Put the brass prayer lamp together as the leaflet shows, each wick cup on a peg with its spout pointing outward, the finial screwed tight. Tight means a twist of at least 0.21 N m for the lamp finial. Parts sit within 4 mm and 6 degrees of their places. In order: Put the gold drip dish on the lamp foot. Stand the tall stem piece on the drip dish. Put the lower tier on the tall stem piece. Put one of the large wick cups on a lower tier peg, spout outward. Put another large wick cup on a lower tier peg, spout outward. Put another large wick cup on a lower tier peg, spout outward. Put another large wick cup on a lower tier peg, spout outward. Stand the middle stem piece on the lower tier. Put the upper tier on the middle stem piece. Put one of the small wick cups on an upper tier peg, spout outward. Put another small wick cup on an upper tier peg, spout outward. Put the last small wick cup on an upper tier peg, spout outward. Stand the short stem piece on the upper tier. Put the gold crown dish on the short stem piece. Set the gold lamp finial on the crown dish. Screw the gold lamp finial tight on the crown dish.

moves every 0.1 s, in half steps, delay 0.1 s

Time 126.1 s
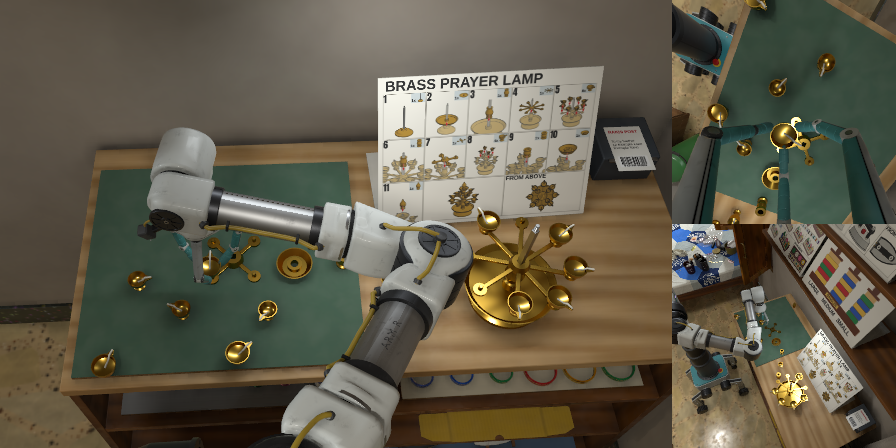C557 R452770402499600500500500600036t500476698i521512699m479512699e533708367

R644472525500510497500
R645470524500510497500
R644470522500508497500
R644470522499508498500
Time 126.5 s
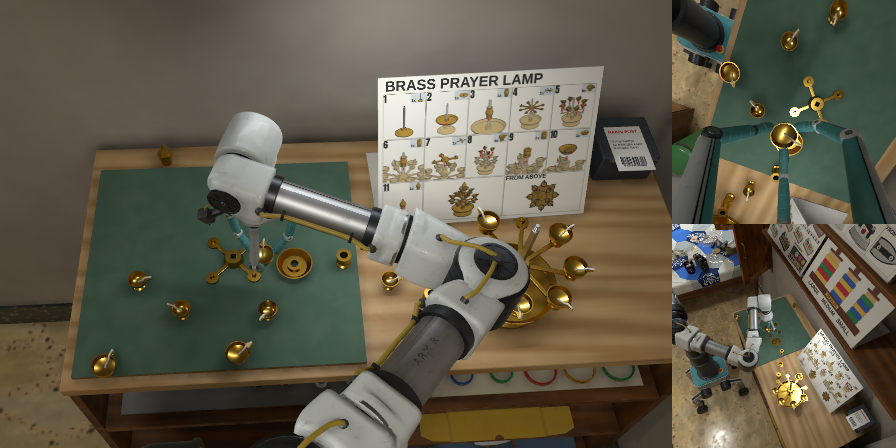C557 R475766407500600500505500600036t500476698i521512699m479512699e549703358

R643470523500508500500
R644472525500508500500
R644470525502508499500e562470434
R644470522500508497500e553468442
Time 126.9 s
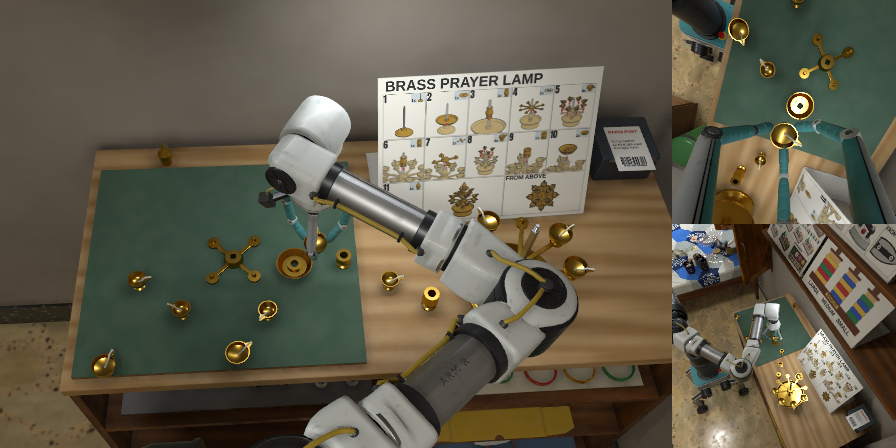C557 R498762411500600500509500600036t500476698i521512699m479512699e561699348

R645470524500508497500
R645470524500508497500
R645470524500508500500i492497497m508497498
R644470522500508500500
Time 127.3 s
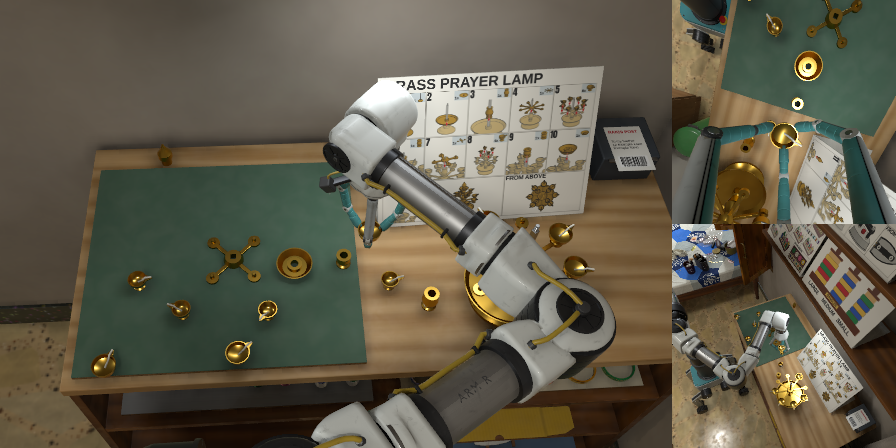C557 R521758415500600500513500599036t500476698i521512699m479512699e569695339

R644470522500508500500
R644470522500508497500i491496498m509496498
R643470523t500506499i489495497m511495497
R643470523i489494497e507484489
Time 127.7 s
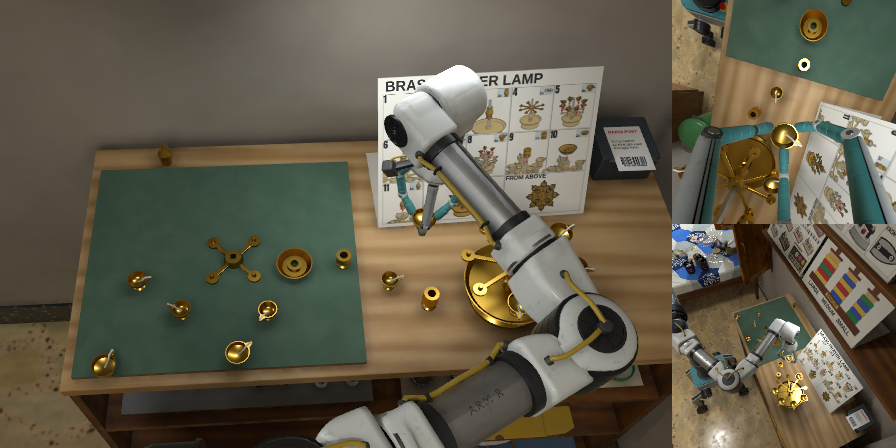C557 R544754419500600500518501598036t500476698i521513699m479512699e573692333

R644470522e503484495
R644470522i490495497m510496497e498484504
R641476522t500505499i491496498m509496498
R634482522t500504499m509497498
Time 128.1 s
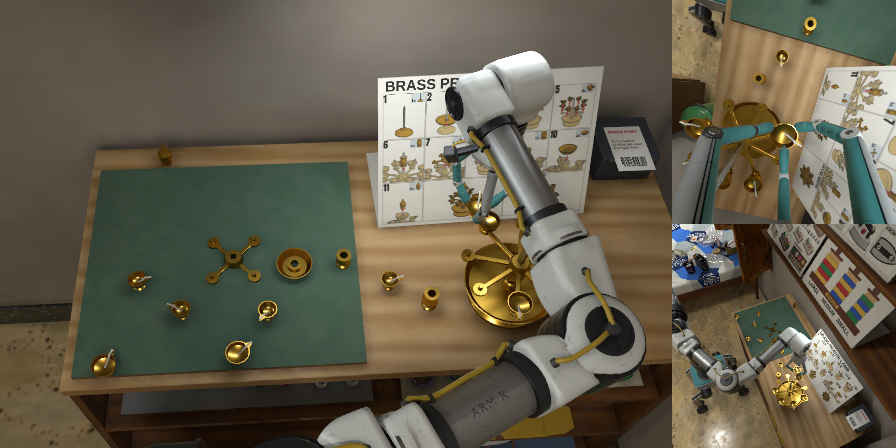C557 R567750423500600500519500598035t500476699i521512699m479512699e574690332

R613496519i492497498m508497498
R590506512t500503500
R556514506m507497498
R532518502
